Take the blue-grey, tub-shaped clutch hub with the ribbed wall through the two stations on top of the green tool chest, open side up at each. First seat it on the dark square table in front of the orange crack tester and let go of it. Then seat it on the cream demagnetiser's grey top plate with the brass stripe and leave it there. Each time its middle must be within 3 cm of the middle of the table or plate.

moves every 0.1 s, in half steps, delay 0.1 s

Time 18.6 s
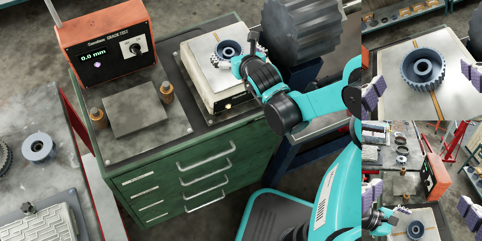C561 R544627414412548499494493600116e640592315 L533709420482557580598500522116e570598314

L514412437
L511422447
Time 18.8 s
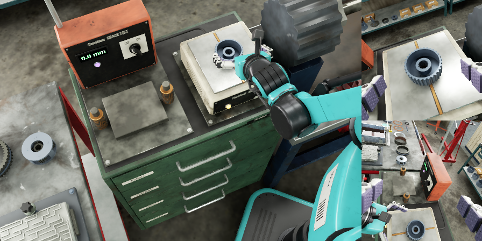C561 R544627414412548499494493600116e640592315 L534702414482557580598500522116e573593306

L508442461
hold
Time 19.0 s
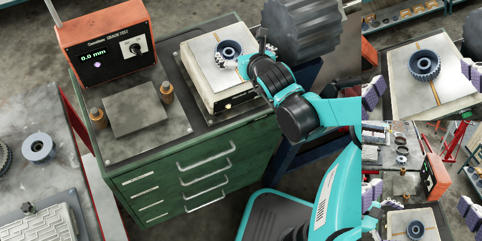C561 R544627414412548499494493600116e640592315 L535696409482557580598500522116e576589298

hold
hold
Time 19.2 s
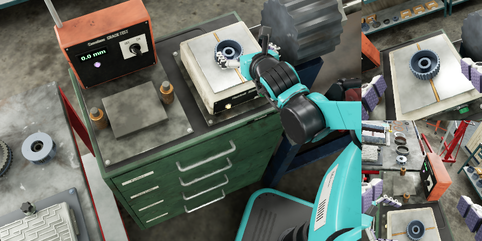C561 R544627414412548499494493600116e640592315 L536692407482557580598500522116e579587293

hold
hold
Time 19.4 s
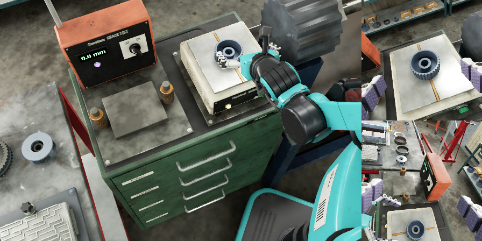C561 R544627414412548499494493600116e640592315 L536692407482557580598500522116e579587293

L502496496
hold
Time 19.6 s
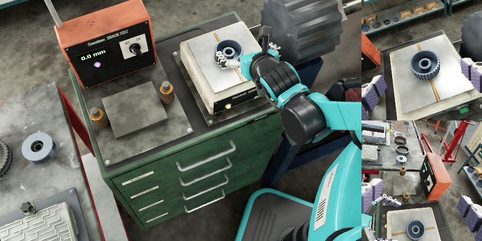C561 R544627414412548499494493600116e640592315 L536692407482557580598500522116e579587293

hold
hold
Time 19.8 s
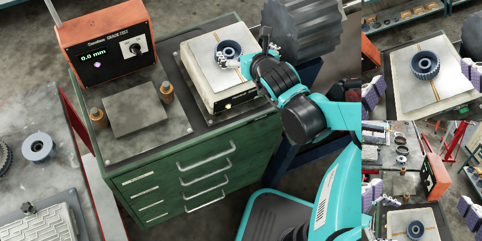C561 R544627414412548499494493600116e640592315 L536692407482557580598500522116e579587293

hold
hold
